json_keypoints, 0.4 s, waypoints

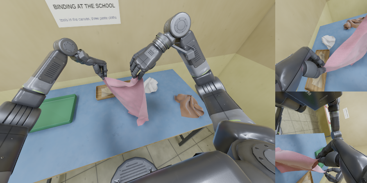R 390 -118 408, 32 30 -90, -59 81 6, 0, tips 11 44 125, 22 46 124, 3 52 126, -12 47 122, -28 49 110. L 564 46 313, -14 -8 -99, -55 84 1, 0, tips 15 -38 125, 21 -50 126, 5 -46 125, -13 -47 122, -28 -49 109. Base. Camera 72 -23 665, 66 -19 -73, -27 -96 0
{"right": {"points": [351.3, -153.5, 515.5, 395.4, -125.8, 407.0, 383.7, -109.7, 408.1], "thumb": [11.3, 43.6, 124.8], "index": [22.0, 46.4, 124.3], "middle": [3.3, 52.4, 126.1], "ring": [-12.3, 46.9, 122.0], "little": [-28.0, 49.5, 109.5]}, "left": {"points": [580.8, 55.7, 431.0, 558.9, 54.2, 312.6, 569.9, 37.4, 312.5], "thumb": [15.3, -37.8, 124.8], "index": [21.4, -50.3, 125.7], "middle": [4.5, -46.0, 125.1], "ring": [-12.8, -47.3, 121.7], "little": [-27.6, -49.0, 109.4]}, "base": [0.0, 0.0, 0.000]}

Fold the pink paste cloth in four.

{"right": {"points": [329.6, -186.2, 465.9, 393.3, -151.3, 369.9, 381.7, -135.0, 370.2], "thumb": [16.7, 60.0, 119.3], "index": [20.4, 39.9, 121.4], "middle": [4.1, 46.2, 123.1], "ring": [-12.3, 46.8, 122.0], "little": [-27.9, 49.5, 109.5]}, "left": {"points": [593.0, 14.8, 457.6, 603.5, 34.1, 339.2, 614.9, 17.6, 339.2], "thumb": [16.2, -55.2, 118.5], "index": [20.4, -39.1, 121.2], "middle": [4.6, -43.6, 123.9], "ring": [-12.8, -47.4, 121.7], "little": [-27.5, -49.3, 109.4]}}
